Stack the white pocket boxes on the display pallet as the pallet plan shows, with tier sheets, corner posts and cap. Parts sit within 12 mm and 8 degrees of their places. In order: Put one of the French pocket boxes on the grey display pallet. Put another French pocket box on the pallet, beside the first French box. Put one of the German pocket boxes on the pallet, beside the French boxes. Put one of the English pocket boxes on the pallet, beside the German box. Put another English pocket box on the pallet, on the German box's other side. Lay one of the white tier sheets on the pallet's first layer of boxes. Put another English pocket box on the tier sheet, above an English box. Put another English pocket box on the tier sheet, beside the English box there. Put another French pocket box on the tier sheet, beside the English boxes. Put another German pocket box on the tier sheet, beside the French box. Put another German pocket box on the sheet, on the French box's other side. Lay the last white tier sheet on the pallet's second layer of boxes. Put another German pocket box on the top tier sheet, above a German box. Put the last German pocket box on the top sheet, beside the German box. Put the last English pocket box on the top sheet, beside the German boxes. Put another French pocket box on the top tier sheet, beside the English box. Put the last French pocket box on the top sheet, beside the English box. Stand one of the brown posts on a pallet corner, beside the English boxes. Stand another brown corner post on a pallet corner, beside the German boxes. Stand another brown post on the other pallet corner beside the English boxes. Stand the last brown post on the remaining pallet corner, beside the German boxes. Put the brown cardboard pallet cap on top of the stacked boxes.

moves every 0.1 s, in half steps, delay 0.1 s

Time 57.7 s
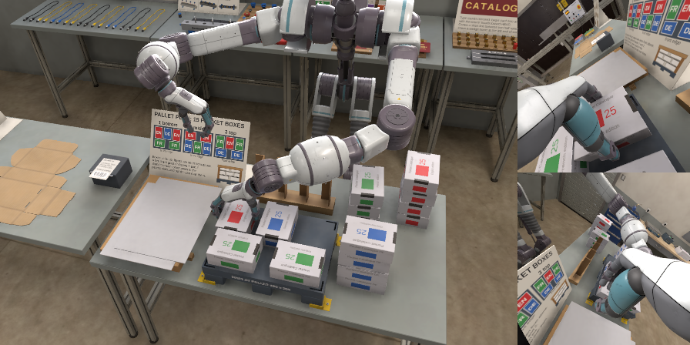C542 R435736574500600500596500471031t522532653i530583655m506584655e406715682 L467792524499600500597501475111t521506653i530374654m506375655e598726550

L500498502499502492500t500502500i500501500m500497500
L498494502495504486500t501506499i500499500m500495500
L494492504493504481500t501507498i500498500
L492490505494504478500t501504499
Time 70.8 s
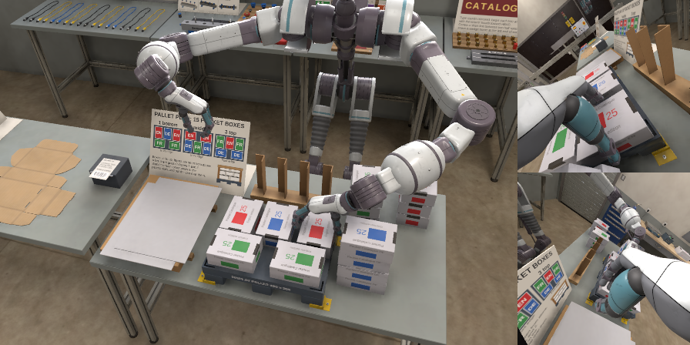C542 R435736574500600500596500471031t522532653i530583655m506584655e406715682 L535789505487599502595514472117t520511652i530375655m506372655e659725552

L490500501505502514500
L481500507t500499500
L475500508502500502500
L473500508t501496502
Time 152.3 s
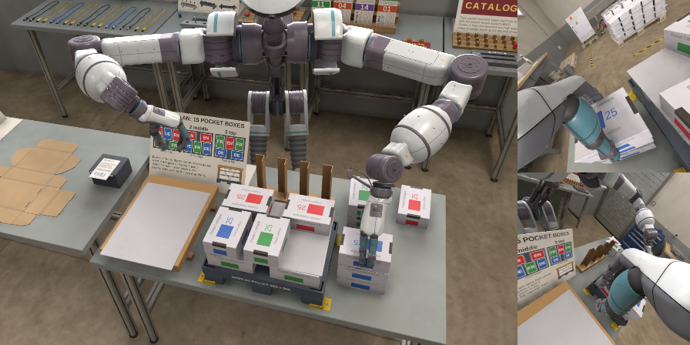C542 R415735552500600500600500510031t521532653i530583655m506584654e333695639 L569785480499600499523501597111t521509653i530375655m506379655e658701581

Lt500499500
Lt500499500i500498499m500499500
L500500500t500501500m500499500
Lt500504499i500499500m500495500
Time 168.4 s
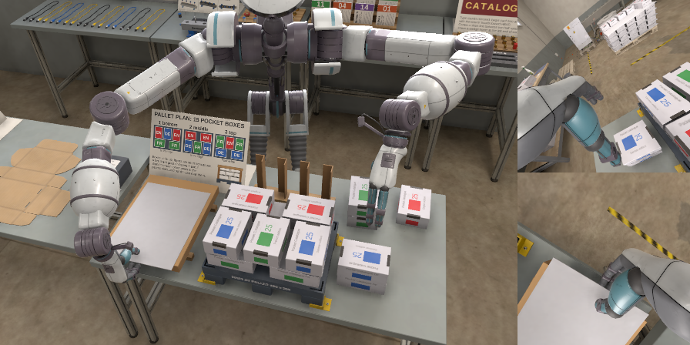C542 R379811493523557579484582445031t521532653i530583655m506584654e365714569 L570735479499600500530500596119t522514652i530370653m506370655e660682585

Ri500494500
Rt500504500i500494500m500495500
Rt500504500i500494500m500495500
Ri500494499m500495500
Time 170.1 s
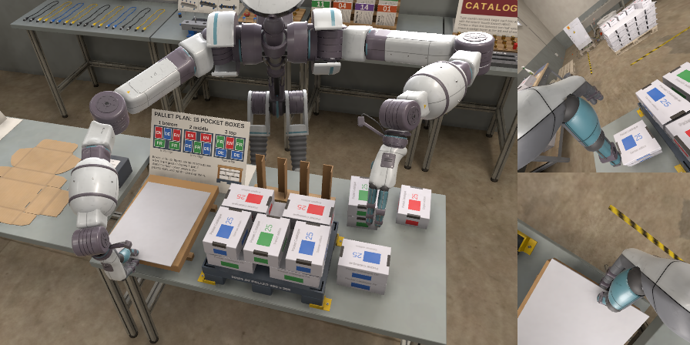C542 R378806494524554581484584448000t522546653i530565654m507567653e365713569 L570735479499600500530500596119t522514652i530370653m506370655e660683585

R503372508519500493500e501450492
R503366508521500493500e505452490
R507364509521502493500e505454492
R514364507518508495500t503531486i497482492m500494498e502452496
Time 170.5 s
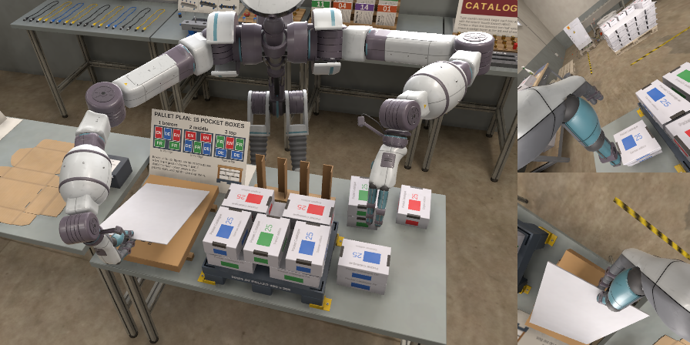C542 R379785495525545585487589457000t522546653i531563654m507565652e365704568 L570735479499600500530500596119t522514652i530370653m506370655e660683585

R525368510514516495500e494450506
R535370512510522497500
R549374517506532496500t504533485i496486493
R561382518504542498500
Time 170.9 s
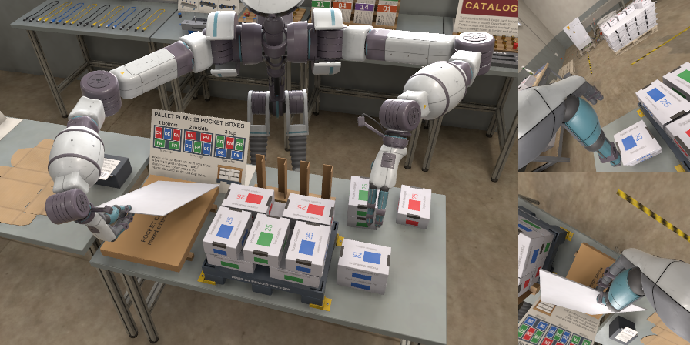C542 R384754497535535587486594467000t522545653i533560653m507565653e362694570 L570735479499600500530500596119t522514652i530370653m506370655e660682585

R573406521504550498500e458470557
R581430524504556496500e456478561
R584454526504558496500e453486573
R586468528502558496500t505535485m500493497
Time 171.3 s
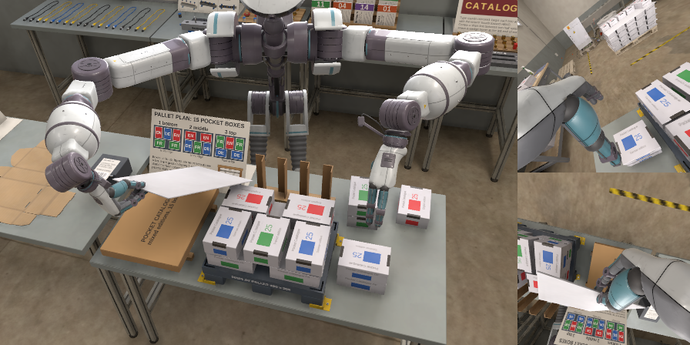C542 R400735501561534571477594475000t522544653i536558652m507565653e354688581 L570735479499600500530500596119t522514652i530370653m506370655e660683585

R588480528502558496500
R588484528502560496500
R588490530500560496500
R590494530500560496500t506535484i492487493e467500568
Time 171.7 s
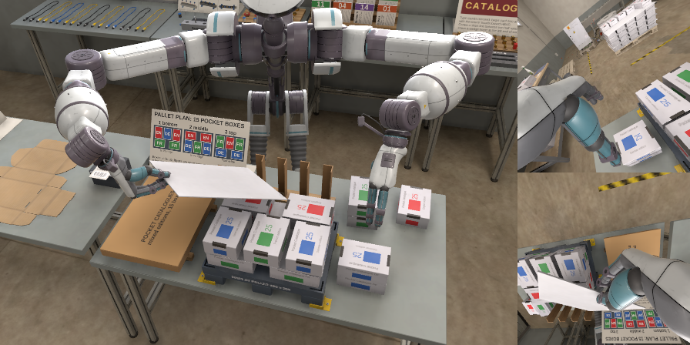C542 R419730505584533542470594486000t522544653i536558653m507565653e346687596 L570735479499600500530500596119t522514652i530370653m506370655e660682585

R590496530500560496500
R592498530500558496500
R590502530500556498500
R588502528500554498500t506534485i492485492
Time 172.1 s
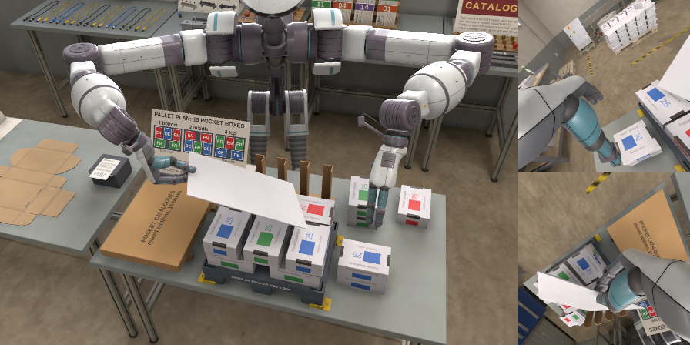C542 R438729510594532505468595499000t522544653i536558652m507565653e340688608 L570735479499600500530500596119t522514652i530370653m506370655e660683585

R572500525500544496500
R553500520500532496500t507535484i494485492
R527500510500518498500
Ri498485492
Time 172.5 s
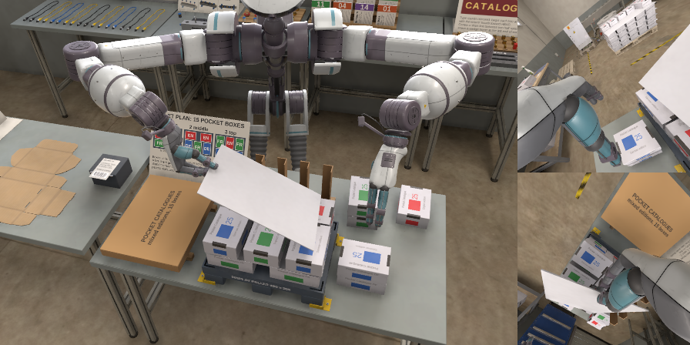C542 R451729513592532478469595508000t521545653i531560653m506565653e339688612 L570735479499600500530500596119t522514652i530370653m506370655e660682585

hold
hold
hold
hold
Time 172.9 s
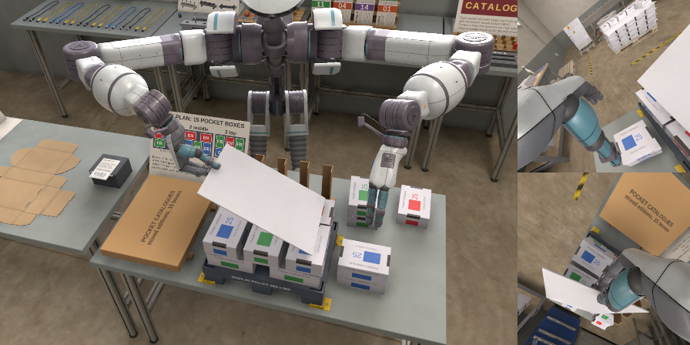C542 R454729514591531473470595509000t521545653i532561653m506565653e339687612 L570735479499600500530500596119t522514652i530370653m506370655e660682585

hold
R496518502500500502500e502498500
R492540501502500504500
R488568503503500508500t509534484i496483492m500494497
R484592505503500512500
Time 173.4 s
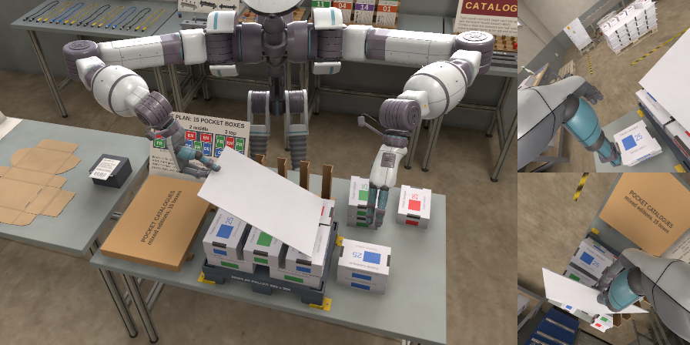C542 R453733514591533473468594510000t521545653i532561653m506565653e339687612 L570735479499600500530501596119t522514652i530370653m506370655e660682585

R481606507503500516500e503514490
R481612507505502518500e505510484
R488606505505502516500e508512478
R494594504505500514500i496480490e510514473
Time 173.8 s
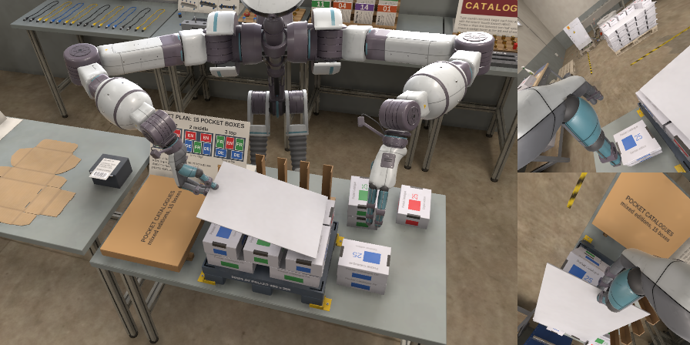C542 R449754515587542474459591512000t522547652i533563654m506566653e339691610 L570735479499600500530500596119t522514652i530370653m506370655e660682585

R496574502503500512500e510510475
R496556502501500512500
R498540500501500510500t509531486i500480491m500492497
R498534502501502508500
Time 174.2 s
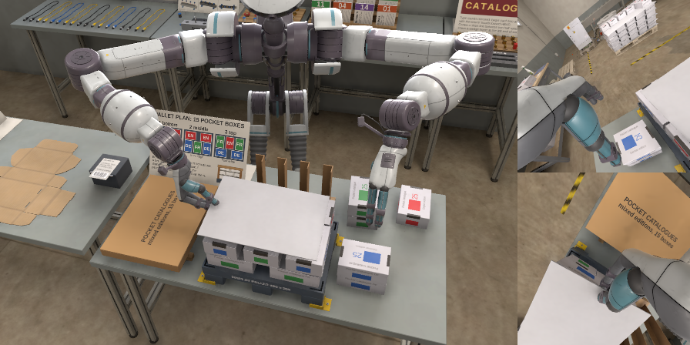C542 R448769515584549476453587514000t521548652i529565654m506567653e341693605 L570735479499600500530500596119t522514652i530370653m506370655e660682585

R498524500
Rt511531486i504481492m501491495
hold
R500500500i502479491
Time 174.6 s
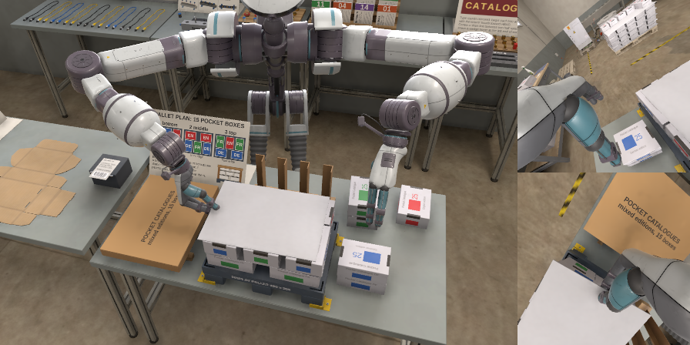C542 R448775516582552476450585515000t520548652i527566655m505567654e341694604 L570735479499600500530500596119t522514652i530370653m506370655e660682585

Rt509530486i499477489
hold
hold
hold
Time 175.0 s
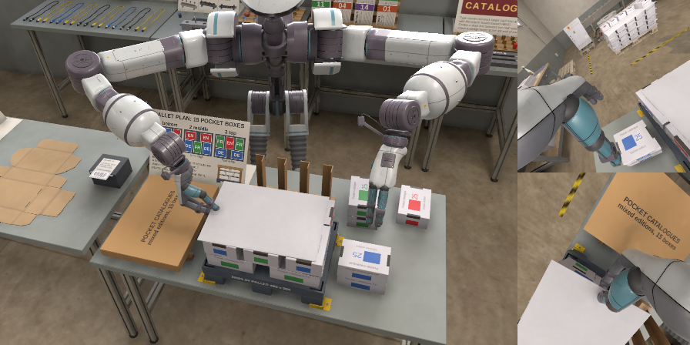C542 R448775516582552475450585515000t522548652i529566655m506567654e341694604 L570735479499600500530500596119t522514652i530370653m506370655e660682585

hold
R500500500502500502500
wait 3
R500500502500504502500
R500500504500506502500t508529487i501478490
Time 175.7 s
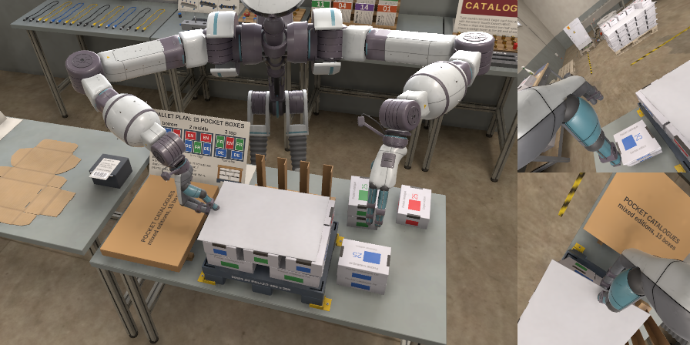C542 R448775516582552476450585515000t522548652i528566655m505567654e341694604 L570735479499600500530500596119t522514652i530370653m506370655e660682585

hold
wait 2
Ri504479491m501490495
hold
Rt507521492i503483493m501493496
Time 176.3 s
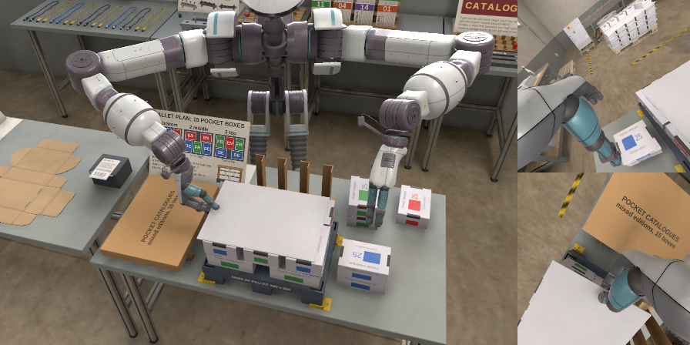C542 R448775516581552474451586516000t520548652i525566655m506567654e341694605 L570735479499600500530500596119t522514652i530370653m506370655e660682585

Rt502506498i501496499m500498499
R500498500t500499500i500501500m500501500
hold
Rt501500500
Rt501499500i500500499m500501500
Rt501497500i499502499m500503499
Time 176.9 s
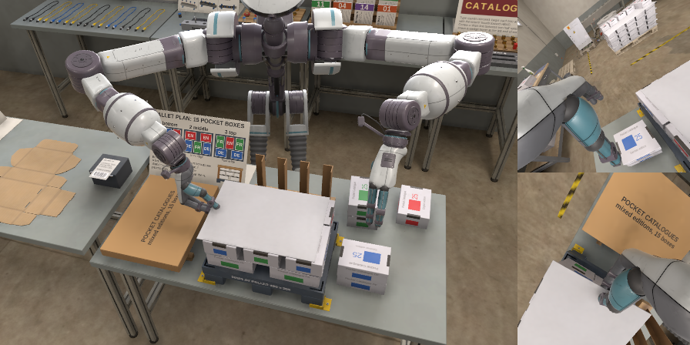C542 R448775516581552474450585516002t519546652i525569655m505569655e341694604 L570735479499600500530500596119t522514652i530370653m506370655e660682585

Rt501492500i500509499m500509499
Rt502487501i502514499m500511500
Rt501487501i505517499m500511500
R500500500502500504500t501489501i504511500m500510500
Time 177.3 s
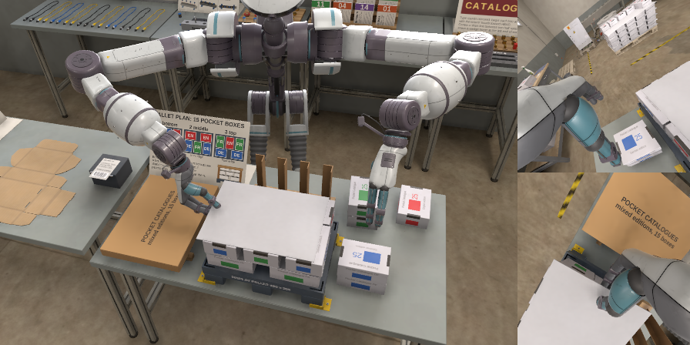C542 R448775516581553474450585516023t521536652i526580653m505579654e341694604 L570735479499600500530500596119t522514652i530370653m506370655e660682585

R498494500503500510500t500490500i503508501m500510500
R498488500507498519500t500489501i501507502m500511501
R496482500510496531500t500489501i501509501m500511501e528466448
R496478500513494541500t500489500i500510500m500511500
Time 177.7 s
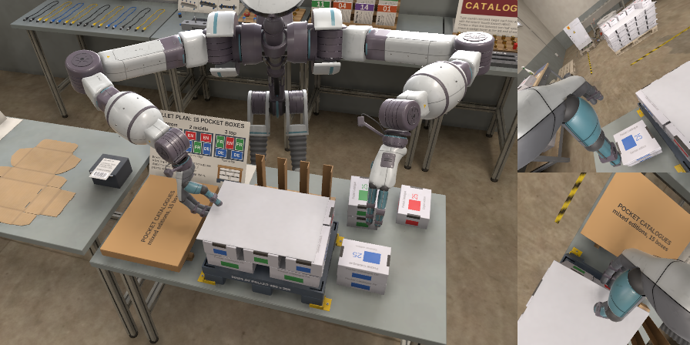C542 R447773516576561476442580518050t521522653i530593655m505593655e342693602 L570735479500600500530500596119t522514652i530370653m506370655e660682585

R496474500513486545500t500489500i500510500m500510500
R498476498511478543500t500488500i500510500m500510500
R498480496507466539500t500488500i500511500m500510500
R500482496504460534500i500508500m501508500e542460447
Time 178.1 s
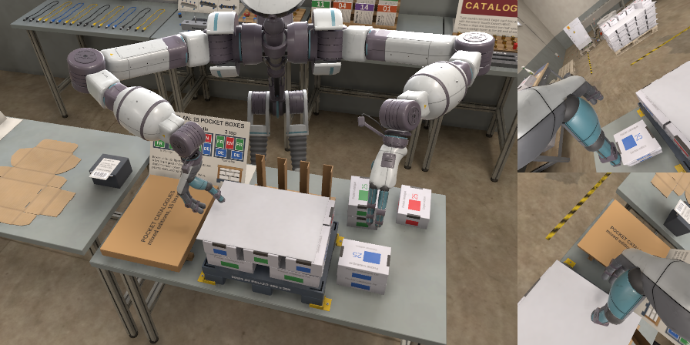C542 R445770517557582489420558516078t521508653i530606655m505606655e350684589 L570735479499600500530500596119t522514652i530370653m506370655e660683585

R500484496502456530500t500497500i500505500
R502484498500456530500m500502500
R502484500498456530500
R502486500494456530500
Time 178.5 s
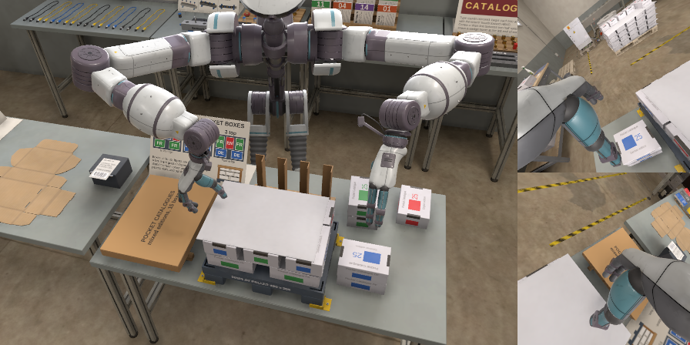C542 R444767517539592505409539489089t521503653i530613655m506612655e357678580 L570735479500600500530500596119t522514652i530370653m506370655e660683585

R500492500492454526500e519474483
R500498502492452522500
R498504502493452516500
R498508502493452514500
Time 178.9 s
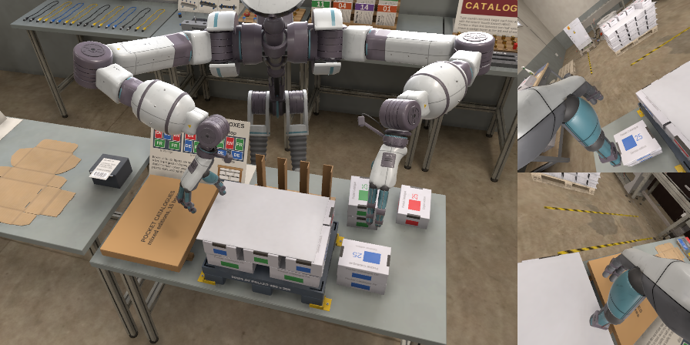C542 R443765517520598510412522457089t521503653i530613655m506613655e361673576 L570735479499600500530500596119t522514652i530370653m506370655e660682585

R496508502491450511500e487498517
R498508504489450511500e487498519
R498508504489450509500e478504527
R498508506489452509500e474510530
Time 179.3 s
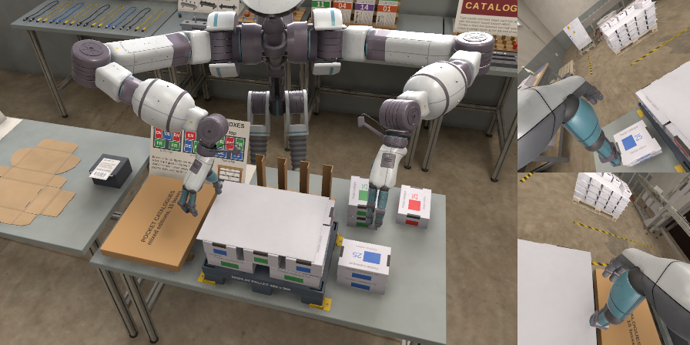C542 R442767517508599509431512428089t521503653i530613655m506613655e359672579 L570735479499600500530500596119t522514652i530370653m506370655e660683585

R496508504487452507500e469510538
R496510504488458505500e469518538
R498506502490466503500e469528536
R498506504494478502500e472538530
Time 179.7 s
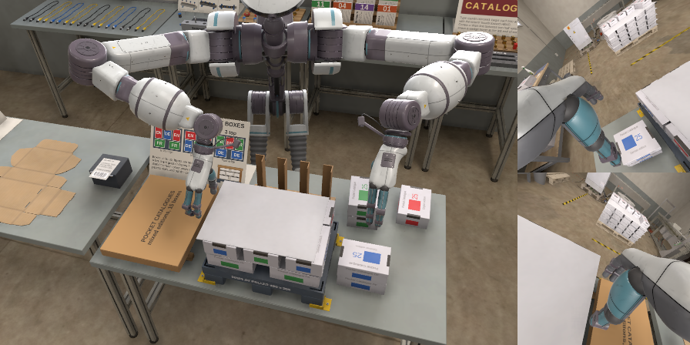C542 R441768518501600503455503411089t521503653i530613655m506613655e354675585 L570735479499600500530500596119t522514652i530370653m506370655e660682585

R498504502496488500500
hold
hold
hold
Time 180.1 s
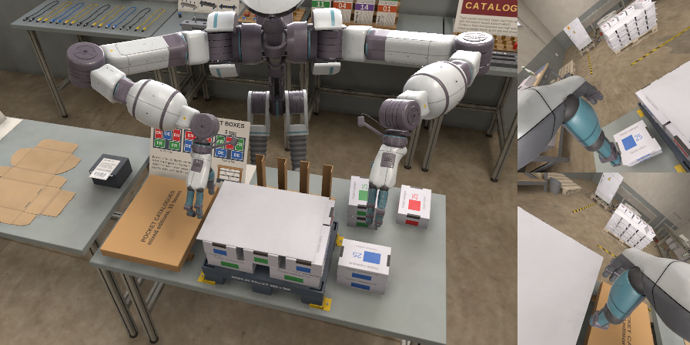C542 R441769518500600500465500406089t521503653i530613655m506613655e350680589 L570735479499600500530500596119t522514652i530370653m506370655e660683585

hold
hold
hold
R500520498
R504538496500498500500
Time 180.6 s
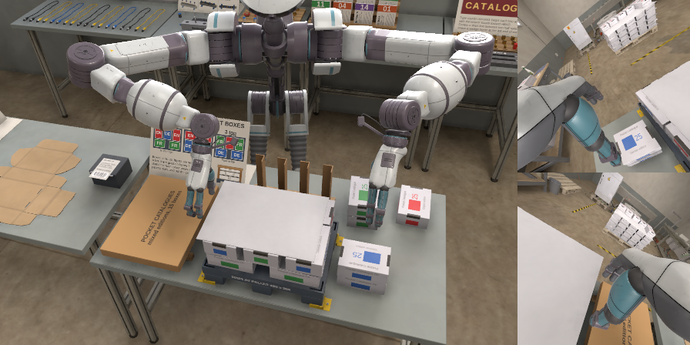C542 R441769518500600500465500406089t521503653i530613655m506613655e350680589 L570735479499600500530500596119t522514652i530370653m506370655e660683585

R517538493
R529520490
R533506490e525494464
R530502494e522492469
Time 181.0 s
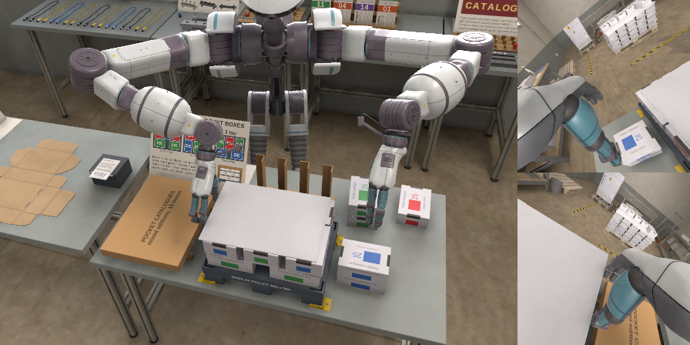C542 R445775516500600500465500406089t521503653i530613655m506613655e353682584 L570735479500600500530500596119t522514652i530370653m506370655e660683585

R514496497
R500494500
R492492499
hold
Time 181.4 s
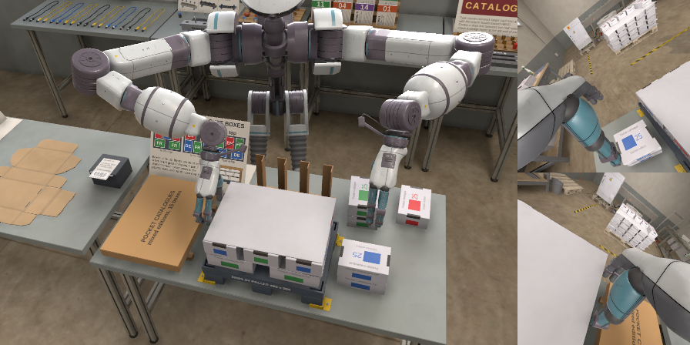C542 R447775516500600500465500406089t521503653i530613655m506613655e356681581 L570735479499600500530500596119t522514652i530370653m506370655e660682585

hold
hold
hold
hold
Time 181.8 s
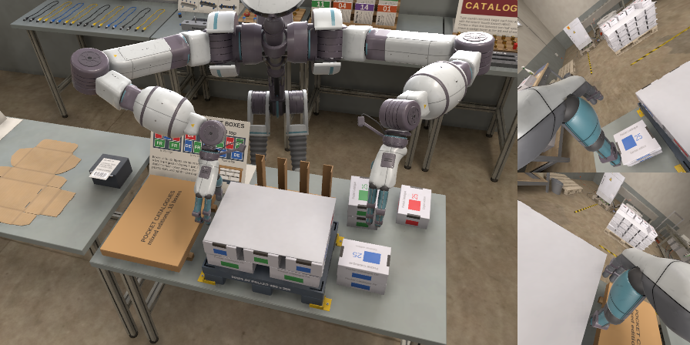C542 R447774516500600500465500406089t521503653i530613655m506613655e355681581 L570735479499600500530500596119t522514652i530370653m506370655e660682585

hold
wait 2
R506480502500496500500
R512460505500490500500
R525452512500480500500e497474512
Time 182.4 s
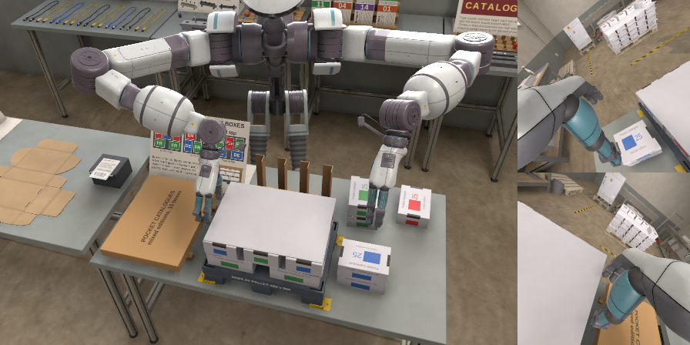C542 R448772516500600500467500406089t521503653i530613655m506613655e355681582 L570735479499600500530500596119t522514652i530370653m506370655e660682585

R537462517500470500500e497476510
R551478522500458500500e500484506
R558492524502450500500e500492502
R562500526502448498500e500496500
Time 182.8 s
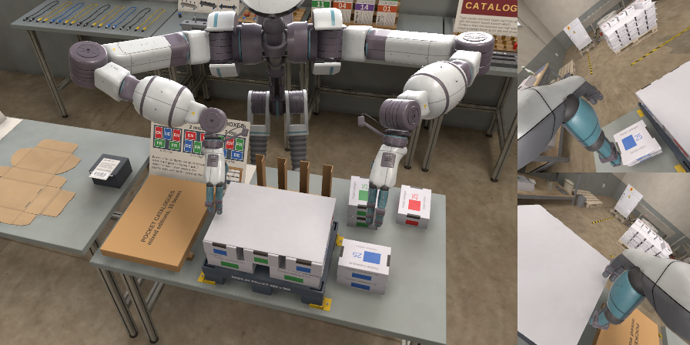C542 R454765519499600500486499401089t521503653i530613655m506613655e354676584 L570735479499600500530500596119t522514652i530370653m506370655e660683585

R564498526500446498500e504496496
R564502530500446498500e504496494
R564500528500446498500e509494491
R564500526500446498500e511490487
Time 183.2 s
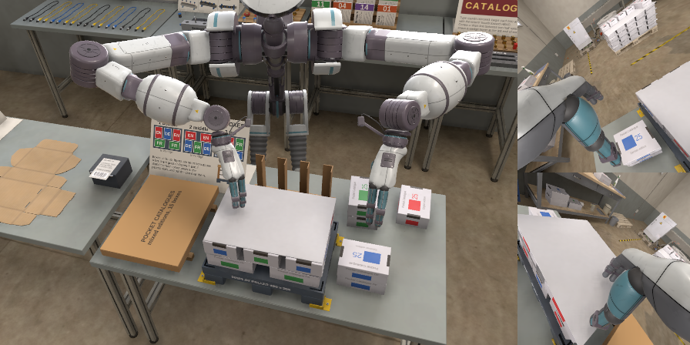C542 R469765525499600500528500404089t521503653i530613655m506613655e356675582 L570735479499600500530500596119t522514652i530370653m506370655e660682585

R564500525500446498500e517488481
R564500526502446498500e524482476
R564502528502446498500e528480472
R566500527500446496500e534476468
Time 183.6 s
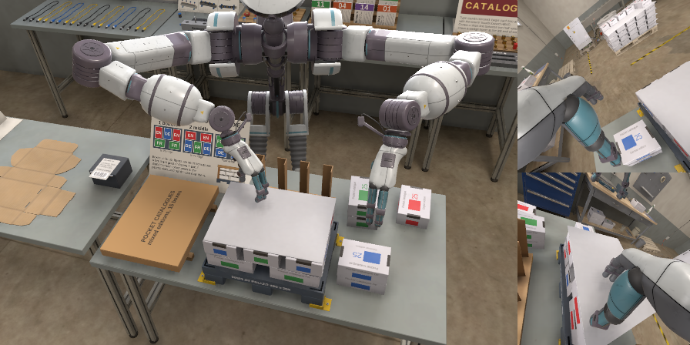C542 R482765531499600500562501422089t521503653i530613655m506613655e360672578 L570735479500600500530500596119t522514652i530370653m506370655e660683585

R564500526500446498500
R564500526502446498500
R566500527502448498500e551474457
R564506525502450498500e547500455
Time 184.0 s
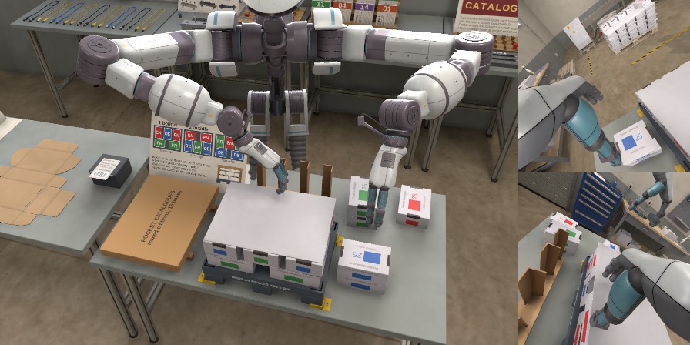C542 R495765537499600500587501451089t521503653i530613655m506613655e368666570 L570735479500600500530500596119t522514652i530370653m506370655e660682585

R559510522500452498500e545502457
R547518519502460498500
R533518514502472498500
R520514507502486498500
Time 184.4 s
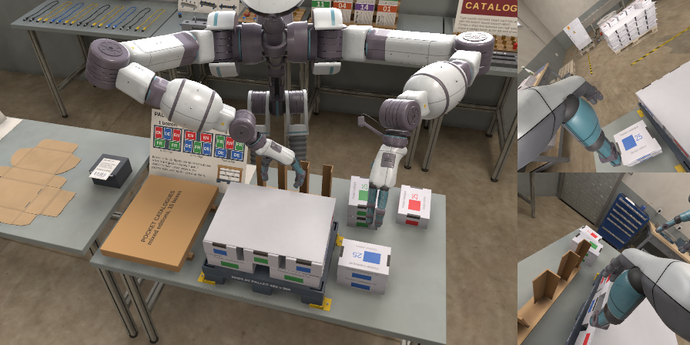C542 R506768541500600500598500480089t521503653i530613655m506613655e378664561 L570735479500600500530500596119t522514652i530370653m506370655e660682585

R508506503500494498500
hold
R498500502500500500500
hold
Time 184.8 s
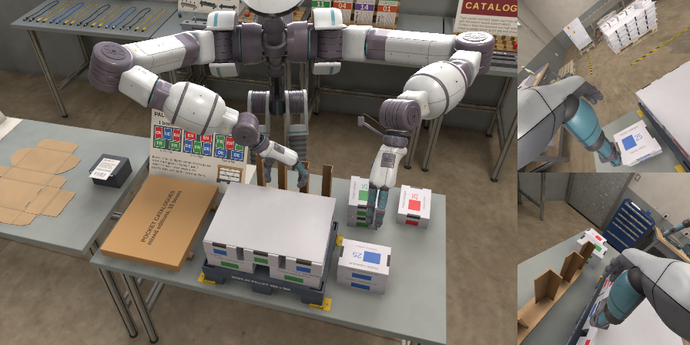C542 R508769541500600500599500484089t521503653i530613655m506613655e381666559 L570735479499600500530500596119t522514652i530370653m506370655e660682585

R500500500
hold
hold
R500510500
R498526500
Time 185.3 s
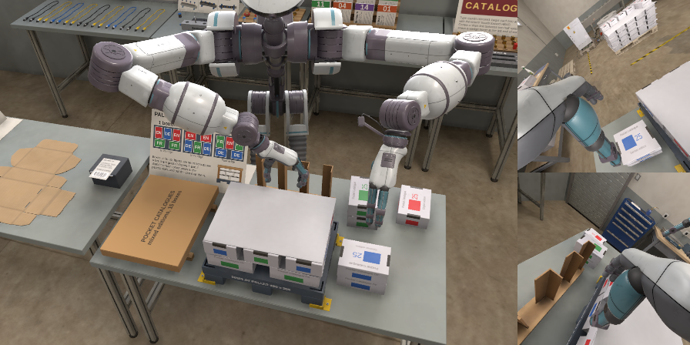C542 R508769541500600500599500484089t521503653i530613655m506613655e380666559 L570735479499600500530500596119t522514652i530370653m506370655e660682585

R496532498
R495528490500500502500e505512492
R493518485e508502495
R495508482
